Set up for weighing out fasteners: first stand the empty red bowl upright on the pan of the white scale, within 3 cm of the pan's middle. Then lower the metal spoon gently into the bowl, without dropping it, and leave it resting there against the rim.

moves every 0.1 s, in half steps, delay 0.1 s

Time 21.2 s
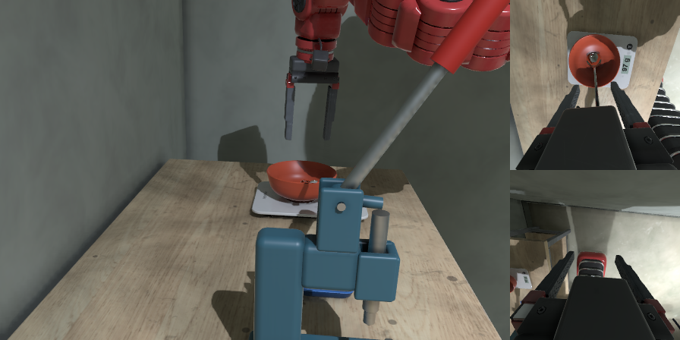C518 R667514556500600500600500490080e681431510 L526554470498599511600501508060e549497418

Le490478503
hold
hold
hold
hold
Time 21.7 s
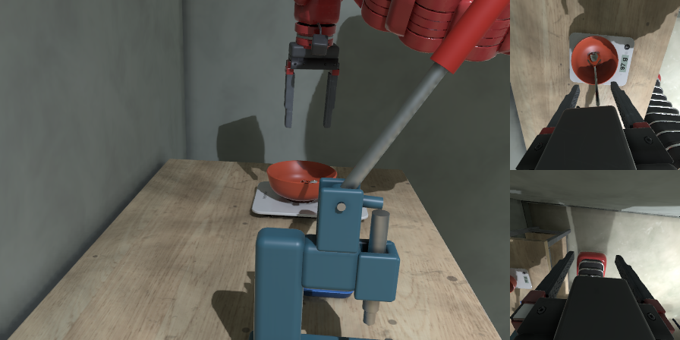C518 R667514556500600500600500490080e681431510 L526550470499599511600501508060e547492418

hold
hold
L504496500
hold
hold
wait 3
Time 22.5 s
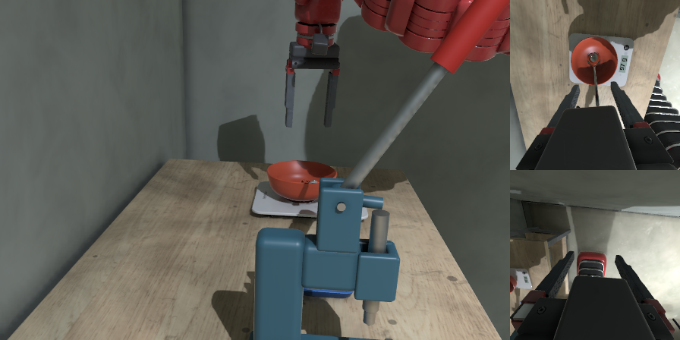C518 R667514556500600500600500490080e681431510 L526550470499599511600500508060e546492418

hold
hold
hold
hold
hold
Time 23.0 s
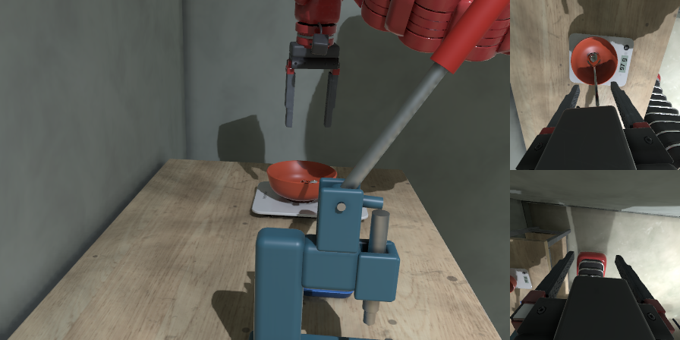C518 R667514556500600500600500490080e681431510 L526550470499599511600500508060e546492418

done
